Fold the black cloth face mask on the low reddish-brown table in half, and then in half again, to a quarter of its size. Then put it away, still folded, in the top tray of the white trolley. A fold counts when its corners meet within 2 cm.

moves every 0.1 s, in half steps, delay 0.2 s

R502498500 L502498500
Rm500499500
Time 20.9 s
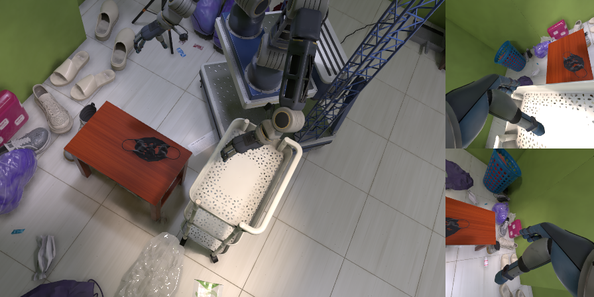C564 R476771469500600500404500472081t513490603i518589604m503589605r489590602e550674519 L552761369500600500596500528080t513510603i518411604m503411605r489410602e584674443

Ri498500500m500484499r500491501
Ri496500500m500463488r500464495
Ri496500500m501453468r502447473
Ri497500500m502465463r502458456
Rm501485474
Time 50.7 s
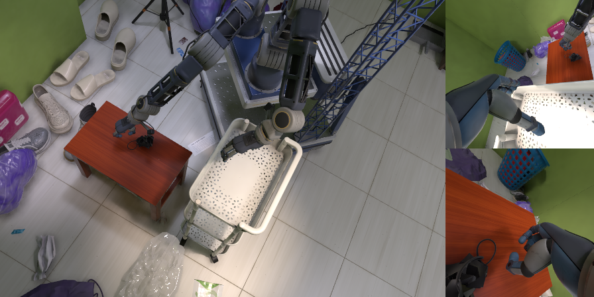C564 R452857423500600500407500464014t514521590i514558592m505537563r492534556e525750456 L552761369500600500596500528080t513510603i518411604m503411605r489410602e584674443

R506484501
hold
hold
hold
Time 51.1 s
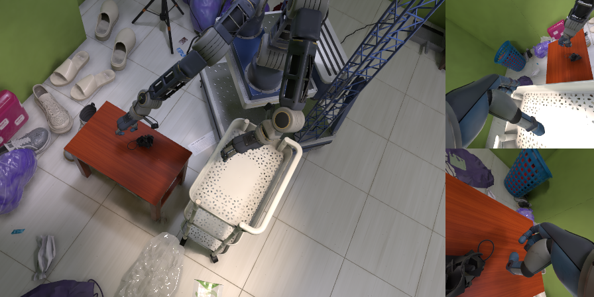C564 R454853422500600501409500458014t514521590i514558592m505537563r492534556e527746456 L552761369500600500596500528080t513510603i518411604m503411605r489410602e584674443

Rt503501501i499502501m500500501
Rt521512502i499517506m500501514r500500505
Rt537528496i501540504m498522537r499507528
Rt537543484i504552492m498566537r496542544
Rt519549474i506539487m499583512r494579526
Rt497542473i507519489m501569484r495579496
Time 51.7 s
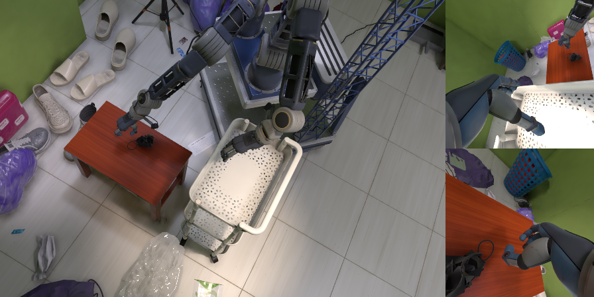C564 R454853422500600501409500459017t543538592i514587599m504546592r491535575e527746456 L552761369500600500596500528080t513510603i518411604m503411605r489410602e584674443

Rt488526483i505508493m501533480r497548480
Rt490512492i503505494
Rt494503499r500505495
R502498500i501502498m500501499
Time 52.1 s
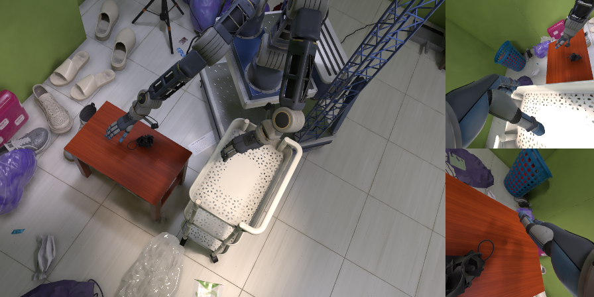C564 R454853422500600501409500459024t550586562i521618585m503627588r485619585e527746456 L552761369500600500596500528080t513510603i518411604m503411605r489410602e584674443

R507500498499498498500m500501499
R518506492495496495500
R532512487491496494500e507502496
R544516482490494491500e507502496
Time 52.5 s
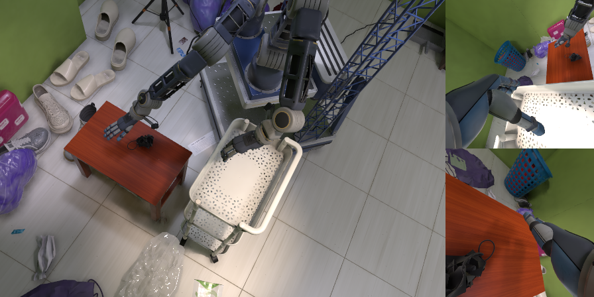C564 R455853422501600500409501458025t546587562i522620581m503629586r485621582e527746456 L552761369500600500596500528080t513510603i518411604m503411605r489410602e584674443

R551516477486494490500e507498498
R558518473483492492500e509500496
R563516470481492493500e514502493
R565514470481494495500e512500495
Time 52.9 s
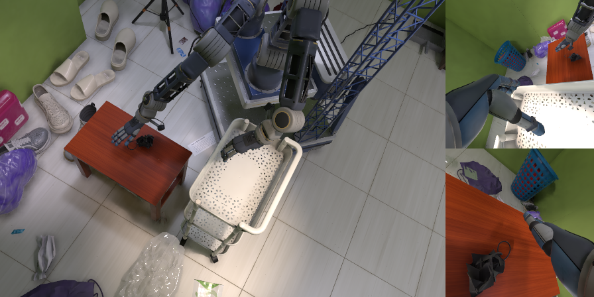C564 R465857417508599491411503454025t546587562i522620581m503629586r485621582e529746455 L552761369500600500596500528080t513510603i518411604m503411605r489410602e584674443

R562510472480496499500e512500495
R555504476478498505500e514502493
R549502485481500510500e514502493
R543500494486504515500e514502493
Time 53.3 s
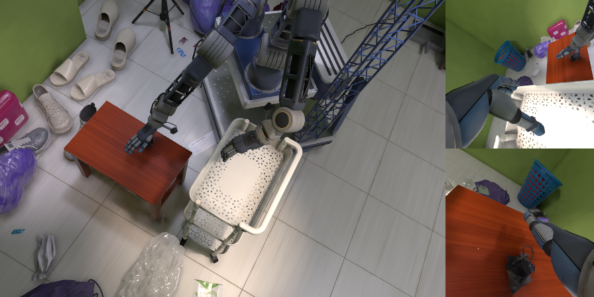C564 R479860410510597476414497450025t546587562i523620581m503629586r485621582e532746453 L552761369500600500596500528080t513510603i518411604m503411605r489410602e584674443

R537500501489508518500e514504493
R530500511495510519500e512502495
R523498522499512520500e512504495
R520498527503512521500e516502494
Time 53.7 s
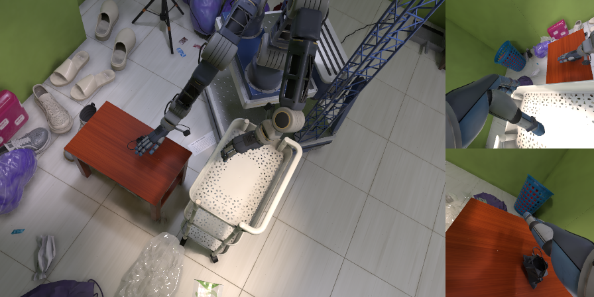C564 R487861409498594467413482454025t546587562i523620581m503629586r485621582e536746452 L552761369500600500596500528080t513510603i518411604m503411605r489410602e584674443

R517498533509512521500e516502494
R514498534512512519500e509502496
R511498531510510517500e507500498
R509498529509508513500e507502498
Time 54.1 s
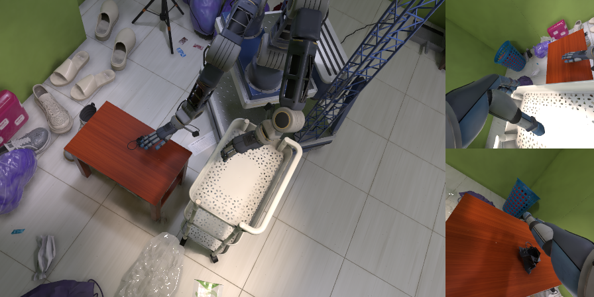C564 R491861415480594472413470461025t546587562i523620581m503629586r485621582e538747450 L552761369500600500596500528080t513510603i518411604m503411605r489410602e584674443

R507496522508506508500e507500498
R505496514505504505500e507500498
Re500500500
hold
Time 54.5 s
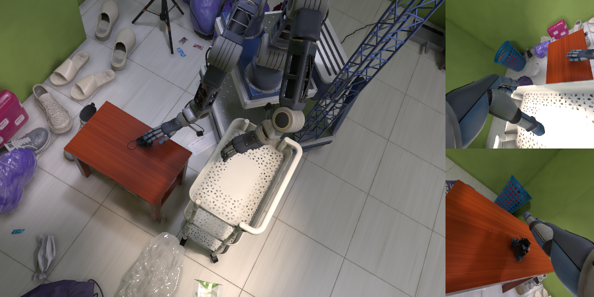C564 R492860421470593480414465464025t546587562i523620581m503629586r485621582e540746450 L552761369500600500596500528080t513510603i518411604m503411605r489410602e584674443

R500498500
hold
R500500500
R498510501
R494522501
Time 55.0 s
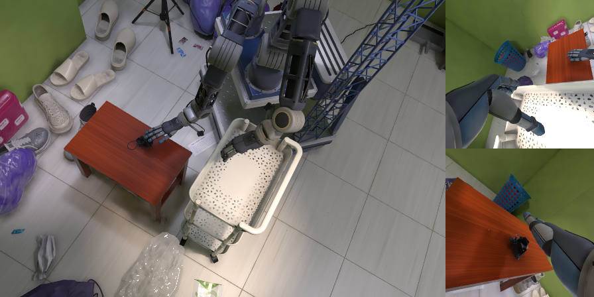C564 R492860421470593480414464464025t546587562i523620581m503629586r485621582e540747450 L552761369500600500596500528080t513510603i518411604m503411605r489410602e584674443

R487534501
R483542502
R476538505
R470526505
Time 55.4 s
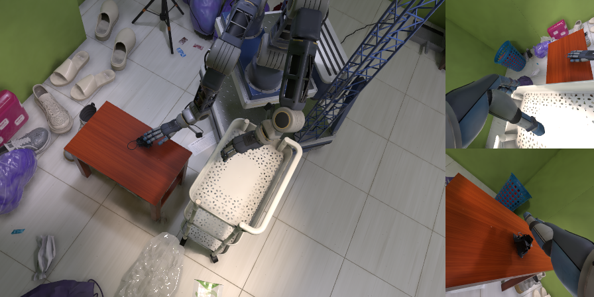C564 R490867421470593480414464464025t546587562i523620581m503629586r485621582e537754450 L552761369500600500596500528080t513510603i518411604m503411605r489410602e584674443

R468520505
R470520505
R472522504
R476522505
